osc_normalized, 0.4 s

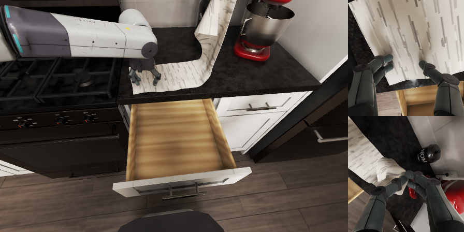R 729 -243 1246, 64 0 -77, 67 -50 56, 0, tips 0 -6 146, 12 6 147, -12 9 146. L 680 40 932, 18 -1 -98, -25 -97 -4, 54, tips 0 36 145, 12 -35 147, -12 -35 147. Camera 182 -11 1352, 58 -9 -81, -12 -99 2

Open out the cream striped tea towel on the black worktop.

[0.003, 0.009, 0.006, 0.000, 0.000, 0.000, 1.00, 0.000, 0.000, 0.000, 0.000, 0.000, 0.000, 0.000, 0.000, 0.000, 0.000, 0.000, 0.000, 0.000, 0.000, 0.000, 0.13, 0.000, 0.000, 0.000, 0.000, 0.000, 0.000, 0.000, 0.000, 0.000]
